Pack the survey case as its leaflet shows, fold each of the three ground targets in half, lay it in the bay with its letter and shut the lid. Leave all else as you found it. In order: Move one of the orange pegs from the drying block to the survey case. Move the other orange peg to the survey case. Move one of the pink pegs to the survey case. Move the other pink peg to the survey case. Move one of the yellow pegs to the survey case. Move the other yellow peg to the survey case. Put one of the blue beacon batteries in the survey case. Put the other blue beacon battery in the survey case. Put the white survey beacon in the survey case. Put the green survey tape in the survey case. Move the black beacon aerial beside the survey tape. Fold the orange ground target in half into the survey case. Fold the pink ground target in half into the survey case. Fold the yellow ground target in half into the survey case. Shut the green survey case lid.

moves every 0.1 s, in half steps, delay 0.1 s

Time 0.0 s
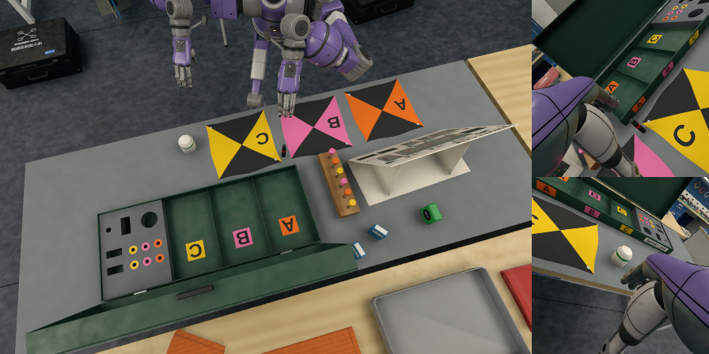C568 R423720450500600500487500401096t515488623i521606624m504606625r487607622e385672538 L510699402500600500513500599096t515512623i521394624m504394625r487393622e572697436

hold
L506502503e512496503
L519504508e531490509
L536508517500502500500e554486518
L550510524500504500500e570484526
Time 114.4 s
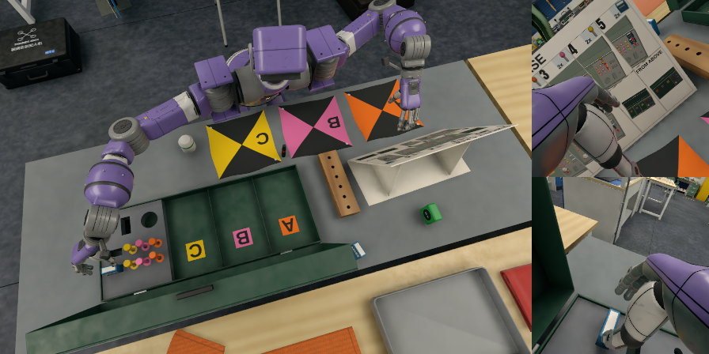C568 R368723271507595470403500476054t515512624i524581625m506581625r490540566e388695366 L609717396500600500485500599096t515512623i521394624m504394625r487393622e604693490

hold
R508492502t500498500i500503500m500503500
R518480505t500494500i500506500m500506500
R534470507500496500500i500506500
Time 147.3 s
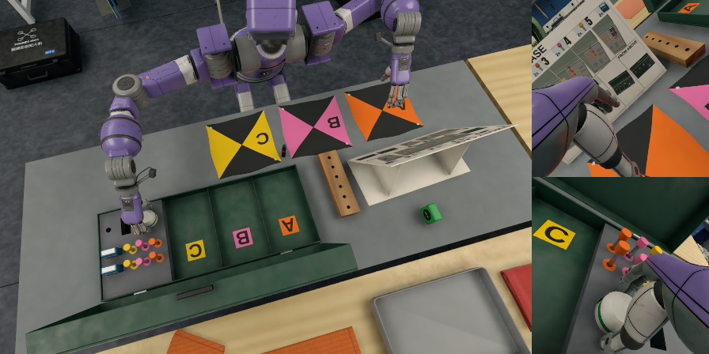C568 R391741312500600500500500400064t515507624i524586625m506586625r490540564e381697410 L605717420500600500492500600096t515512623i521394624m504394625r487393622e607692515

Rr500500502
hold
hold
R500488500
R500472500
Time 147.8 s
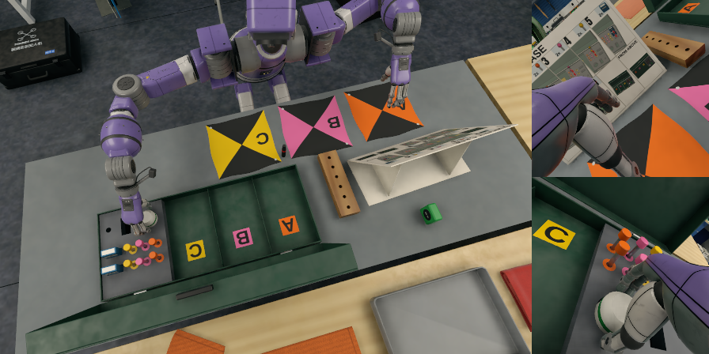C568 R391740312500600500500500400064t515507624i524586625m506586625r490540566e381697410 L605717420500600500492500600096t515512623i521394624m504394625r487393622e607692515

R500450500
R502434502
R518426507498492500500
R541432515496482500500
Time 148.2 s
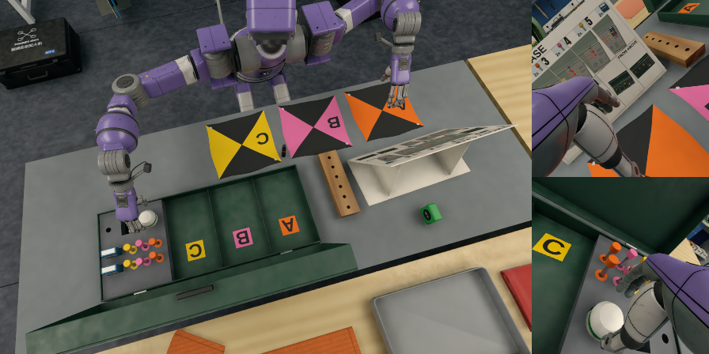C568 R391730312500600499500499400064t515507624i524586625m506586625r490540566e382696410 L605717420500600500492500600096t515512623i521394624m504394625r487393622e607692515

R563454524492474498500
R577484529490470498500
R585498531490466496500
R589502531490464496500
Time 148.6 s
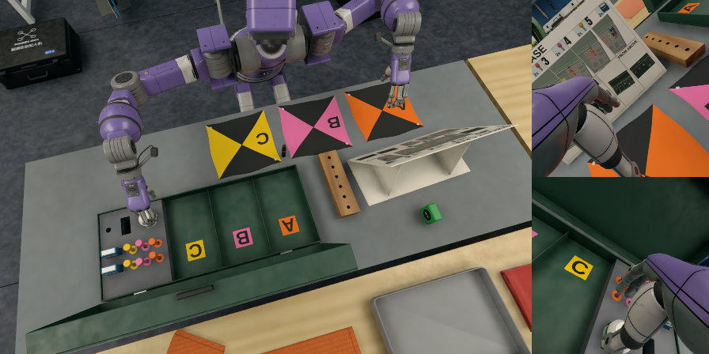C568 R405722317501600493519493402064t515507624i524586625m506586625r490540566e380695412 L605717420500600500492500600096t515512623i521394624m504394625r487393622e607692515

R585502531490464496500
R583502533490466496500
R585502533490466496500
R585502531490464496500
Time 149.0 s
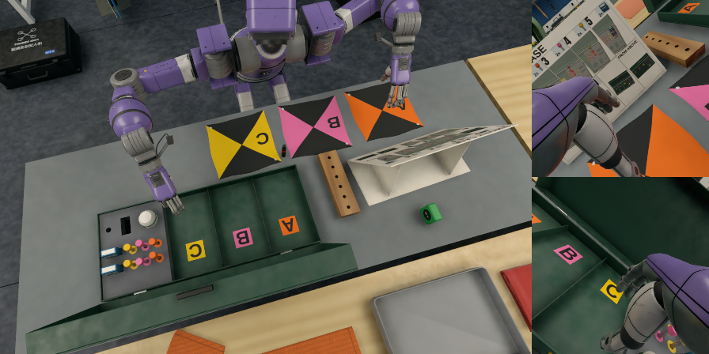C568 R426722325506599485546484413064t515507624i524586625m506586625r490540566e379696417 L605717420500600500492500600096t515512623i521394624m504394625r487393622e607692515

R583502531490464496500
R581502531490466496500
R585504531490466496500
R585502527490466496500
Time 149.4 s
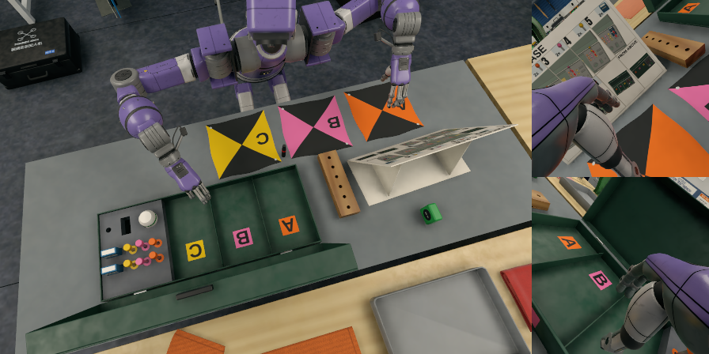C568 R443722331512597480566477428064t515507624i524586625m506586625r490540566e379697416 L605717420500600500492500600096t515512623i521394624m504394625r487393622e607692515

R579500525490468496500
R565498522492474496500
R547498518494480498500
R528500511496488498500
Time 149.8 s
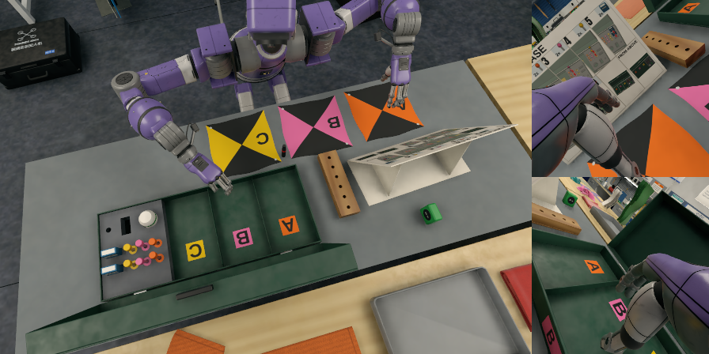C568 R457722336518596477578472444064t515507624i524586625m506586625r490540566e380697413 L605717420500600500492500600096t515512623i521394624m504394625r487393622e607692515

R514502506
R504502502500498500500
R500500500
hold
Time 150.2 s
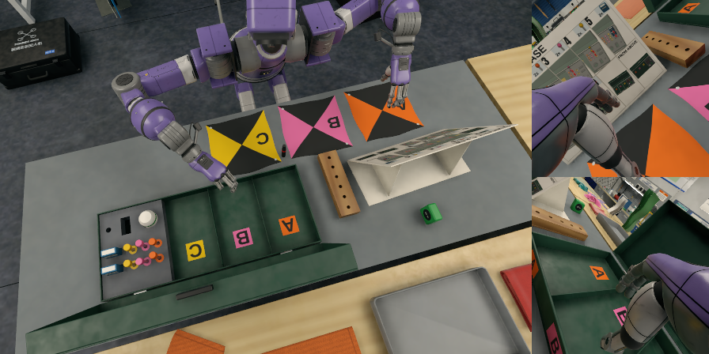C568 R459722336519595477579471446064t515507624i524586625m506586625r490540566e380697412 L605717420500600500492500600096t515512623i521394624m504394625r487393622e607692515

B501500501
B506502511
B513505529
B520509544
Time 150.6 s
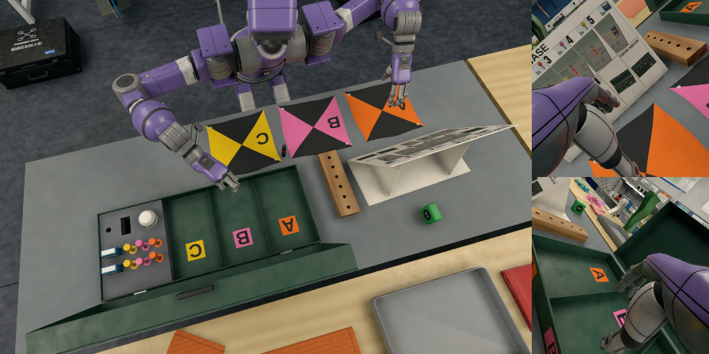C568 R465722333520595477581471449064t515507624i524586625m506586625r490540566e384697406 L608716423500600500489500599096t515512623i521394624m504394625r487393622e607692517

B522510549
B519508541
B510505524
hold
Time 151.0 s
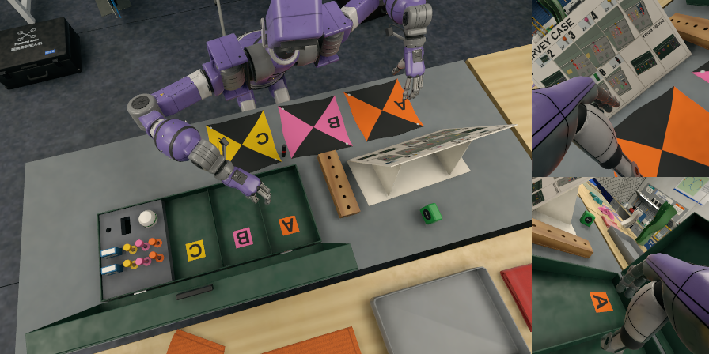C568 R488723324522596480587472459064t515507624i524586625m506586625r490540566e399697388 L620717429500600500477500597096t515512623i521394624m504394625r487393622e607692524

B500500500
B501500502
B502500505
B503501507
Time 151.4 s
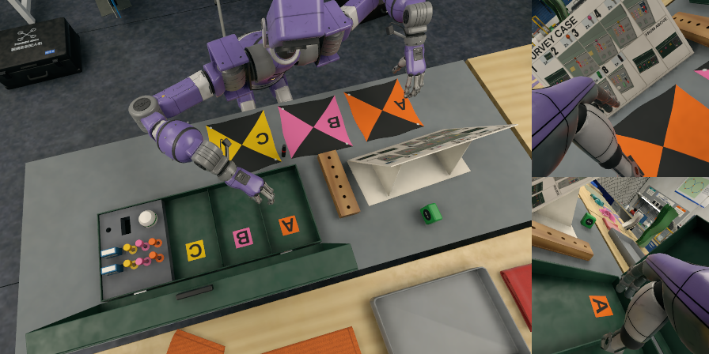C568 R489722324522595480587471459064t515507624i524586625m506586625r490540566e399697387 L620717430500600500477500597096t515512623i521394624m504394625r487393622e607692524

B504502508
B504502509
B505502510
B506502512
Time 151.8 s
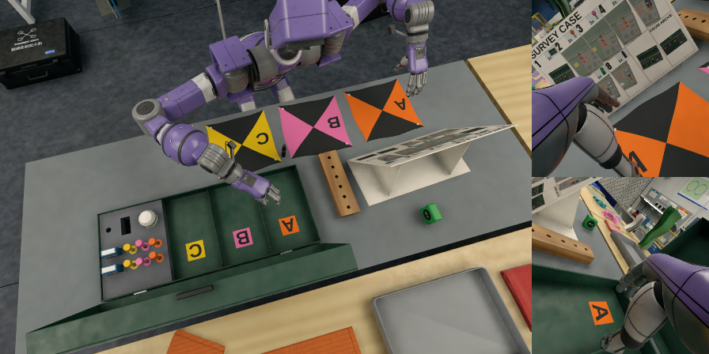C568 R494722323523595481588471462064t515507624i524586625m506586625r490540566e403697383 L623717432500600500474500597096t515512623i521394624m504394625r487393622e607692526

B506503514
B506503515
B507503515
B508503516
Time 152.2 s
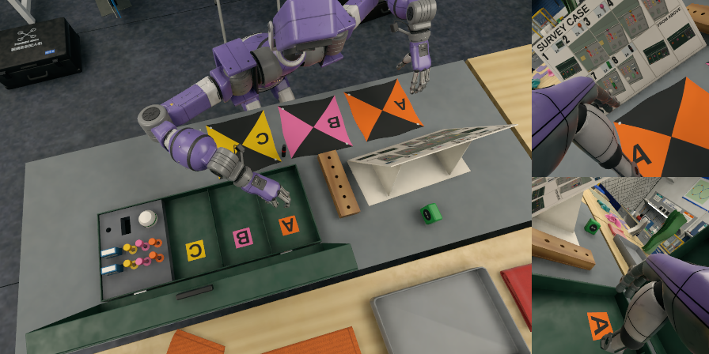C568 R503722321524595482589471465064t515507624i524586625m506586625r490540566e409697377 L626717436500600500470500596096t515512623i521394624m504394625r487393622e607692528

B508503516
B508503518
B507503518
B508503518
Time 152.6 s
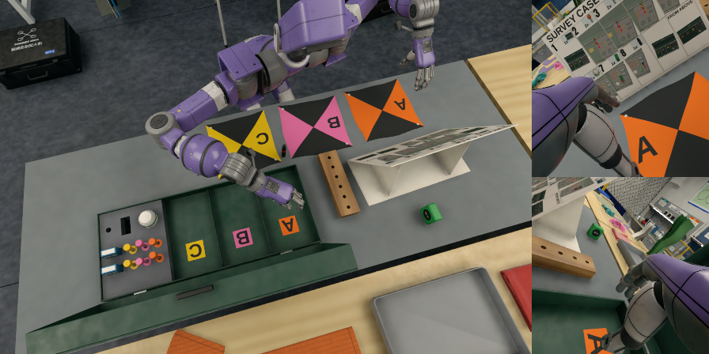C568 R513722319525595483591471470064t515507624i524586625m506586625r490540566e416697370 L630717439500600500466500594096t515512623i521394624m504394625r487393622e607692531

B508504518
B508504518
B508503518
B508503518
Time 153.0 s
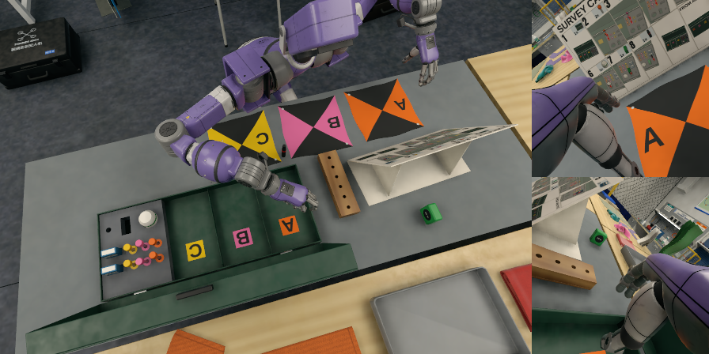C568 R524722317525595484592471475064t515507624i524586625m506586625r490540566e424697363 L635717444500600500461500592096t515512623i521394624m504394625r487393622e606692534

B508503517
B508503517
B508503516
B507503516
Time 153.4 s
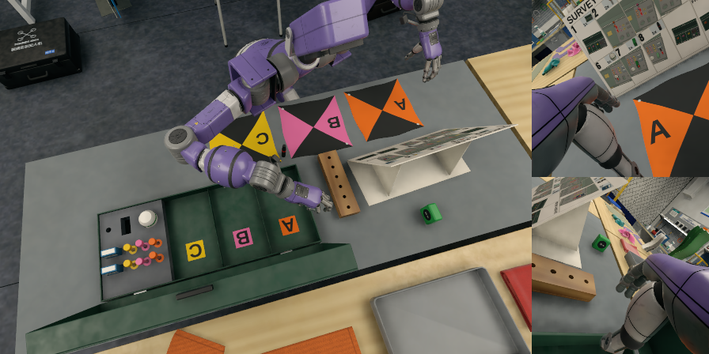C568 R532722316526595485593471479064t515507624i524586625m506586625r490540566e430697359 L638717447500600500457500590096t515512623i521394624m504394625r487393622e605692536

B507503515
B506503514
B506503513
B505502511
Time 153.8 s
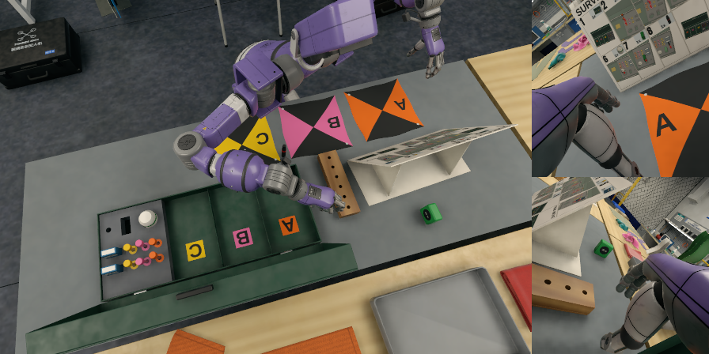C568 R541722315527595487594471483064t515507624i524586625m506586625r490540566e438697353 L641717451500600500453500588096t515512623i521394624m504394625r487393622e605692539

B504502510
B504501508
B503501507
B503501506
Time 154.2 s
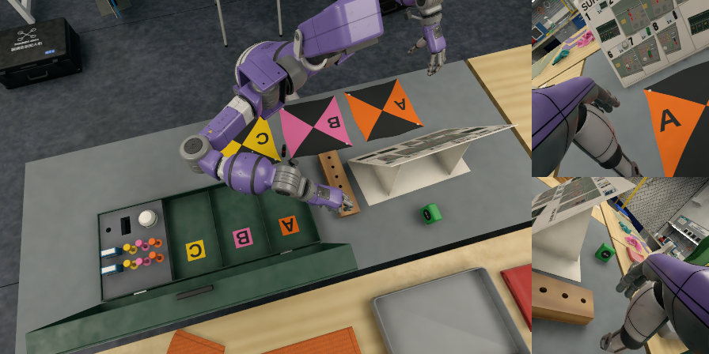C568 R547722315527595487595471486064t515507624i524586625m506586625r490540566e444697350 L643717454500600500450500587096t515512623i521394624m504394625r487393622e604692540

B502501504
B501501502
hold
hold
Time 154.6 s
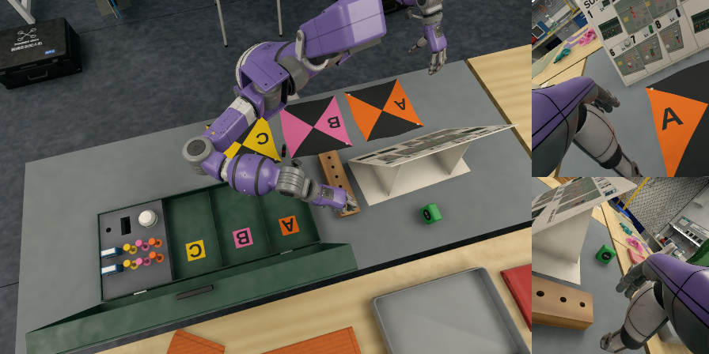C568 R549722315527595488595471487064t515507624i524586625m506586625r490540566e445697349 L644717455500600500449500586096t515512623i521394624m504394625r487393622e604692541

hold
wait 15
R502500501t500501500i500499500m500499500
R510502498500498500500t500502500
R521504496498496499500t500509500i500496500m500496500r500500499
